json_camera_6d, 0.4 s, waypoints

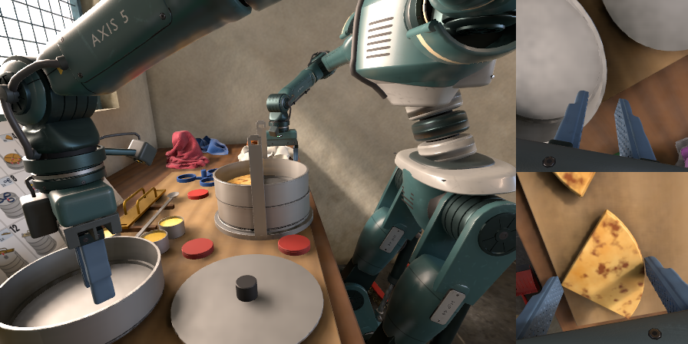R 78 -21 1023, 6 96 28, -100 5 6, 88. L -182 124 339, 6 96 28, 66 17 -73, 30. Base. Camera 306, -6 -96 -28
{"right": {"position": [0.078, -0.021, 1.023], "rotation": [-0.044, 0.283, -0.958, -0.997, 0.047, 0.059], "gripper": 0.088}, "left": {"position": [-0.182, 0.124, 0.339], "rotation": [0.745, -0.231, 0.625, 0.664, 0.171, -0.728], "gripper": 0.030}, "base": [0.000, 0.000, 0.000]}

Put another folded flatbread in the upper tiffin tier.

{"right": {"position": [0.078, -0.025, 1.021], "rotation": [-0.058, 0.279, -0.958, -0.996, 0.043, 0.073], "gripper": 0.077}, "left": {"position": [-0.182, 0.124, 0.339], "rotation": [0.739, -0.244, 0.628, 0.670, 0.167, -0.724], "gripper": 0.030}, "base": [0.000, 0.000, 0.000]}
